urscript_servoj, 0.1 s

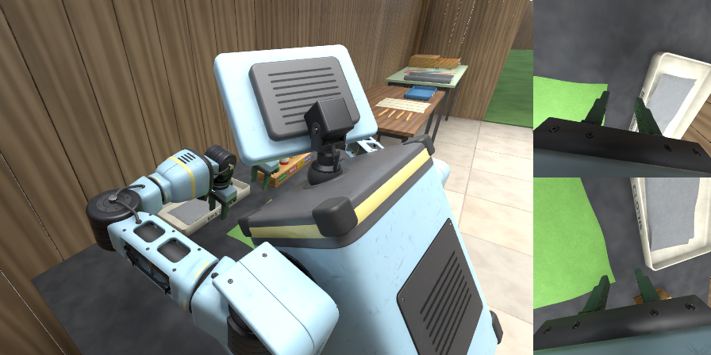R joints 125 42 -84 108 83 -90 -30, 539 -180 106, 22 3 -98, 97 10 22, 45. L joints 132 18 -93 101 -94 88 -1, 514 31 101, 21 2 -98, 97 11 22, 45. Torso joints 324. Base. Camera -115 407 646, 62 -60 -51, -70 -71 -3
servoj([2.1818, 0.7362, -1.4638, 1.8865, 1.4572, -1.5709, -0.5260]) # right
rq_move(150) # right
servoj([2.3043, 0.3160, -1.6205, 1.7604, -1.6350, 1.5396, -0.0161]) # left
rq_move(152) # left
set_torso([0.324])
set_base([0.000, 0.000, 0.0000])

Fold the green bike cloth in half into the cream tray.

servoj([2.1780, 0.8258, -1.4406, 2.0274, 1.5389, -1.6271, -0.4731]) # right
servoj([2.2967, 0.2819, -1.5869, 1.8415, -1.5608, 1.5718, 0.0973]) # left
